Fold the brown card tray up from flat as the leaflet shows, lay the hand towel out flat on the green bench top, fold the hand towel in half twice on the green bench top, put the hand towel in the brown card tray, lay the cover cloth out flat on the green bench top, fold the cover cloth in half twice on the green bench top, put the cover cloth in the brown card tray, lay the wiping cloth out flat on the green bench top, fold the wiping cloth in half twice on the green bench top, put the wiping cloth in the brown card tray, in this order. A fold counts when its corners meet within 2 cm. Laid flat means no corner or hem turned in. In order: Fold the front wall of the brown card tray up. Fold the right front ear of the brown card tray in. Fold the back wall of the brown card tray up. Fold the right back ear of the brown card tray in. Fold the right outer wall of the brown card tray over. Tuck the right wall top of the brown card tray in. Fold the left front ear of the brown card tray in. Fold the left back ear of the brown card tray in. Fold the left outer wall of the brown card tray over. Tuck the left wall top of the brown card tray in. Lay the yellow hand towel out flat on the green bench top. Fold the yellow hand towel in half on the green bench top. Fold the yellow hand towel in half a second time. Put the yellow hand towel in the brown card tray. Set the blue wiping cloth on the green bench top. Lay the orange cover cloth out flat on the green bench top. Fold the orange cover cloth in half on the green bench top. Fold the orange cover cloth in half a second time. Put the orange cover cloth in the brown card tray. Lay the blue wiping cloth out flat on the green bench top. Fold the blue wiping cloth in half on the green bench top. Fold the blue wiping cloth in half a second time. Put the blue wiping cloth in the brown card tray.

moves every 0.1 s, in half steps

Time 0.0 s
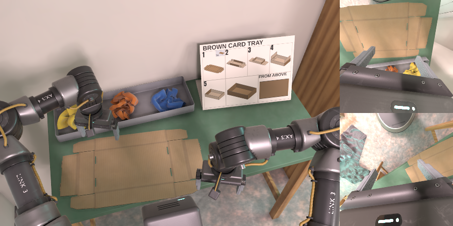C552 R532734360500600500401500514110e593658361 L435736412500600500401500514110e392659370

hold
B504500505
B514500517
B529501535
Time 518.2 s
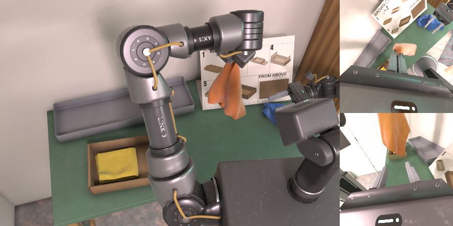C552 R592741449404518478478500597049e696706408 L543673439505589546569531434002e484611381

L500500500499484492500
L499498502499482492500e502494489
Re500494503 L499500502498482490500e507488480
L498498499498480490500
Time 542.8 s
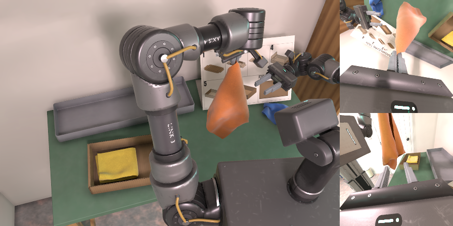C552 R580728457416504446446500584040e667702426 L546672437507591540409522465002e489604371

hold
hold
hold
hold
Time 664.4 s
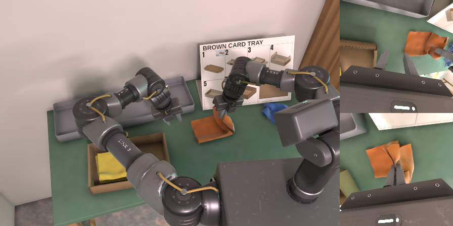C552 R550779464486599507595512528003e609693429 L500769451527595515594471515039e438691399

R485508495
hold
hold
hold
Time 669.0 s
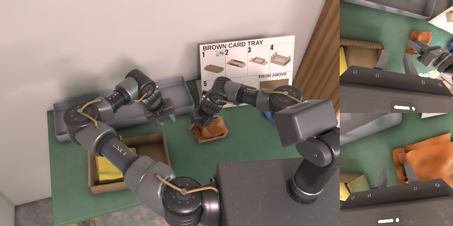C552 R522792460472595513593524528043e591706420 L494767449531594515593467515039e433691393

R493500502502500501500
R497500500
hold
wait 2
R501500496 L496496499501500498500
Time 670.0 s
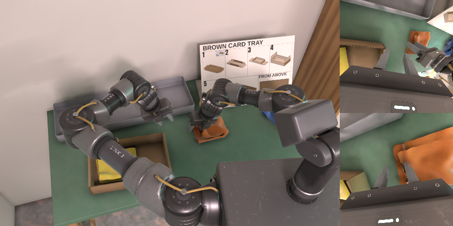C552 R522792457472595513593524528043e593706421 L491765448533593516592464515039e431691390

R507498471
R506500468499500502500
R505498470
R502498473
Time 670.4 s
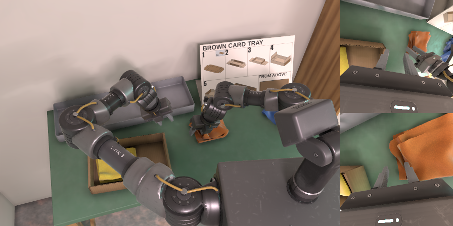C552 R523792451471595513593525527043e598707423 L492765448533593516592464515039e431691390

R501498477502500501500
R500498482
R501498487499500502500
R501498493
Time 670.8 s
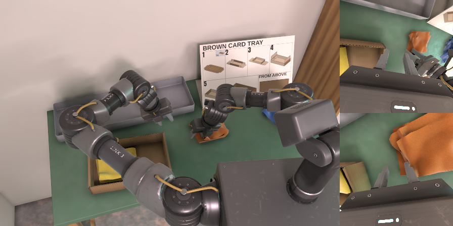C552 R523792448470594513593526527043e600707424 L491765448533593516592464515039e431691390

hold
hold
hold
R498486499 L503500500
R498472496 L506502500
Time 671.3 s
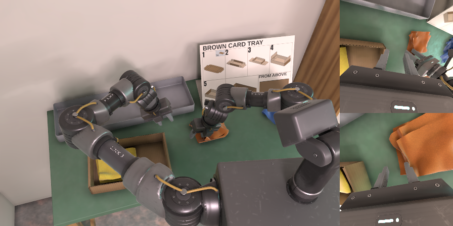C552 R523791447470594513593526527043e600707424 L491765448533593516592464515039e431691390

R502458494e506466508 L508504499
R512452492500500497500 L511504499497500500500
R530446497498500493500 L513504498
R549446498496500489500 L515506498496502502500
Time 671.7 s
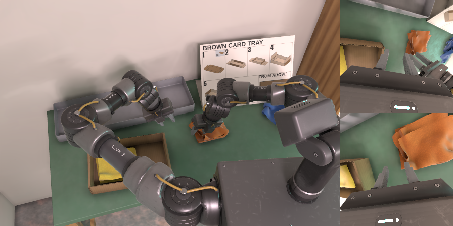C552 R525782446472595513593524527043e602700426 L493766448533593515592464515039e432691392

R564458503495500488500 L515508498
R568472504495500488500 L517506499497500503500
R567484505494500489500 L513506498
R558488503492500491500 L511504499499500502500
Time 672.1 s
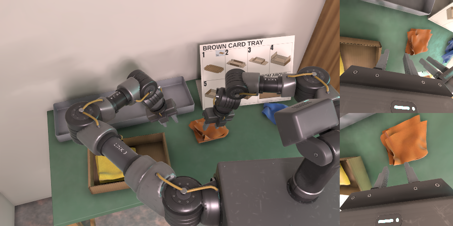C552 R538775447479597510595518526043e610694429 L497768448532594513593466515039e434692394

R549494505494500492500 L507506498
R540498506495498493500 L507504498497500500500
R524500505
hold
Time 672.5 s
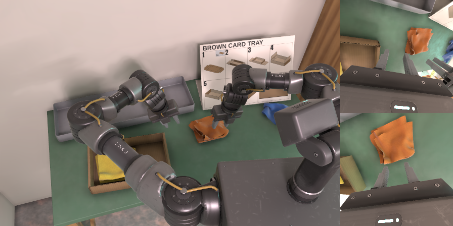C552 R546774448483598506595514527043e615692430 L498769448532594512593467516039e435692395

hold
L500500500
hold
hold
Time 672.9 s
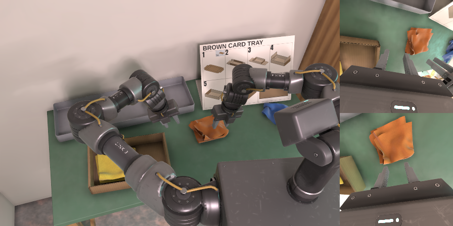C552 R546774448484598506595514527043e615692430 L498769448532594512593467516039e435692395

R520500507499500502500 L515504510502500504495
R541498517499500504500 L527508521501500508487
R560498528496500507500 L541514533501500511500
R570500535495500509500 L550518540501500514478
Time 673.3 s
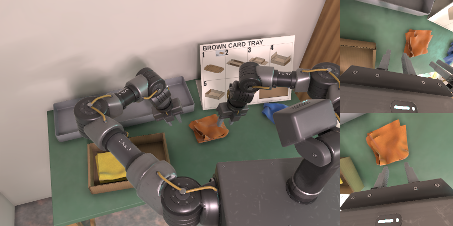C552 R553774451481598505595517526043e623693432 L502770451528595512594471516026e441692401

R578502539494500510500 L558524546501498517500
R579502540494500510500 L564530551501498520493
R572500542492500512500 L568538556502498523500
R560500541492498512500 L571542559503498524491
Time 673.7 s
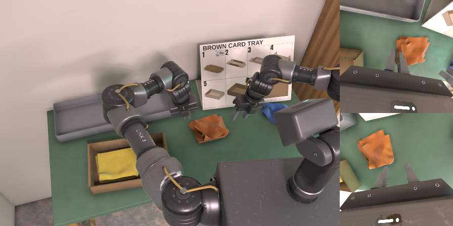C552 R568774459474597501593525525043e639694432 L514776462515598513597483516009e460694414

R545504537492498512500 L571548559502496523500
R529510531492498512500 L568552556503496521500
R514512520493500508500 L550552540501496517500
R508512512496500505500 L530548523501498514500
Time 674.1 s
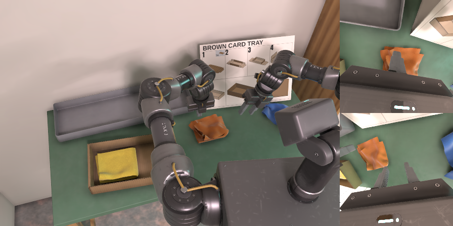C552 R575776466467594495591533525043e644696432 L528786472500599514598497519000e486698423

R500508503 L514546512501498508500
R500506500500500500500 L506540505500500506500
L502524501
R500502500 L500510500
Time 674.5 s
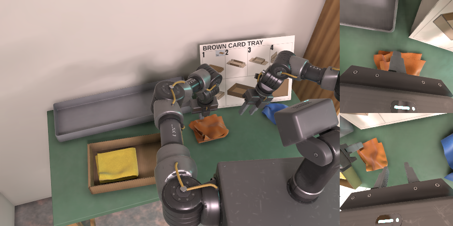C552 R575777466466594494591534525043e644697432 L530794474496599513598502519000e494703424

hold
hold
hold
hold
L500504500
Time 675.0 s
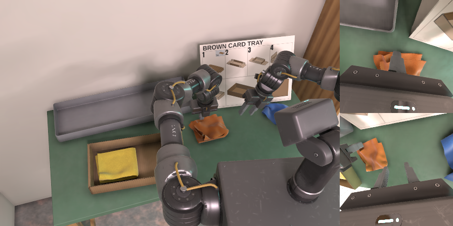C552 R575777466466594495591534525043e644697432 L530794474496599513598502519000e494703424

L501508498
L501510498
L501508498
L501506498
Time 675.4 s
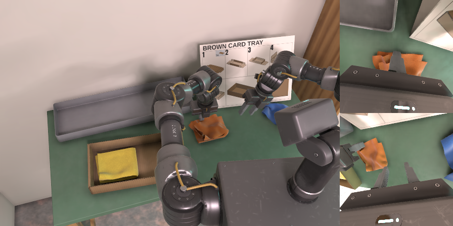C552 R575777466466594495591534525043e644697432 L530796474496599513598502519000e495704424

L501506498
L504504501
L507502504
L510500506
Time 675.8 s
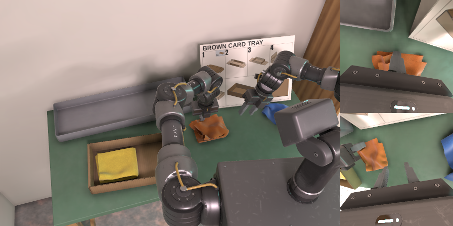C552 R575777466466594495591534525043e644697432 L531797474496599513598502519000e496705424

L509500508
L509500508
L510502506
hold
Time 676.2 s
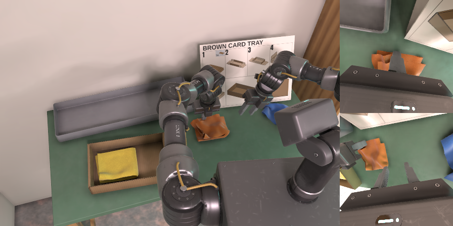C552 R575777466466594495591534525043e644697432 L533797476496599513598502519000e499705424

hold
hold
L499494504
L496484507500500500522
L493474508496502499500
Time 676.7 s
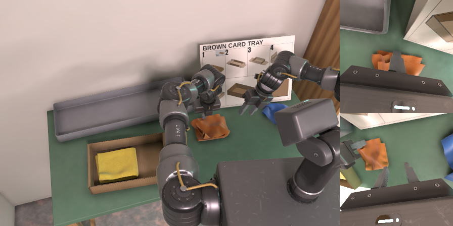C552 R575777466466594495591534525043e644697432 L533795476496599513598502519000e500704424

L490470505491504498540
L489476501490504496540
L489490498493504496533
L491508495
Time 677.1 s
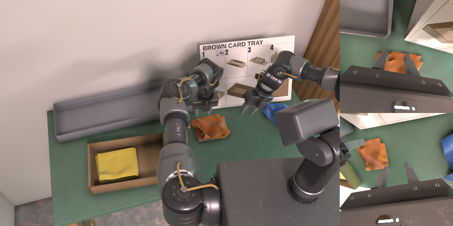C552 R575777466466594495591534525043e644697432 L531791477498600508599501516051e500701425

L495518496
L498516496
hold
hold
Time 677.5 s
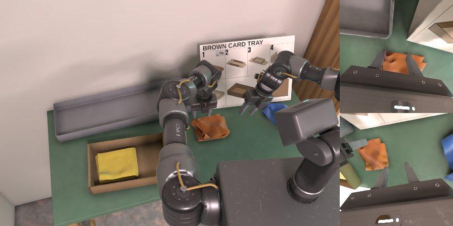C552 R575777466466594495591534525043e644697432 L530794476498600507599500516055e499703424

L499506502
L499512502
L499516502
L500512500
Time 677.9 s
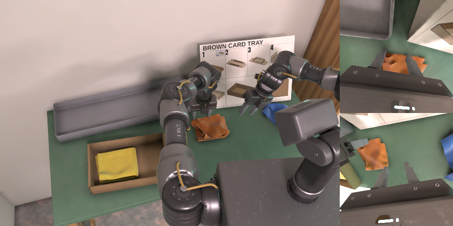C552 R575777466466594495591534525043e644697432 L530796476498600508599500516055e500704424

L500510500
L501508498
hold
L500504500499500502504
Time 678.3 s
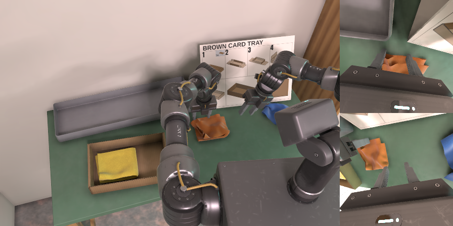C552 R575777466466594495591534525043e644697432 L530797476498600508599500516055e500705424

hold
L504502501500498500504
L506502500
L506504500500498500504
